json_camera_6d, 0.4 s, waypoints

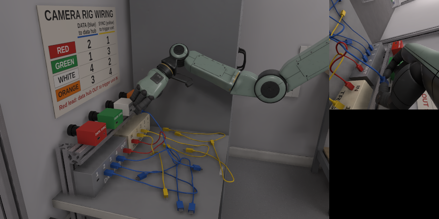R -97 9 942, -56 74 38, -31 25 -92, 3, tips 22 40 128, 24 70 131, 8 54 76, -13 52 67. Camera 512, 0 -93 -36
{"arm": {"position": [-0.097, 0.009, 0.942], "rotation": [0.772, 0.629, -0.088, -0.307, 0.248, -0.919], "gripper": 0.003, "thumb": [0.022, 0.040, 0.128], "index": [0.024, 0.070, 0.131], "middle": [0.008, 0.054, 0.076], "ring": [-0.013, 0.052, 0.067]}}

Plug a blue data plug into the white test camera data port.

{"arm": {"position": [-0.104, 0.008, 0.943], "rotation": [0.772, 0.629, -0.088, -0.307, 0.248, -0.919], "gripper": 0.000, "thumb": [0.023, 0.050, 0.124], "index": [0.026, 0.060, 0.126], "middle": [0.008, 0.054, 0.076], "ring": [-0.013, 0.052, 0.067]}}
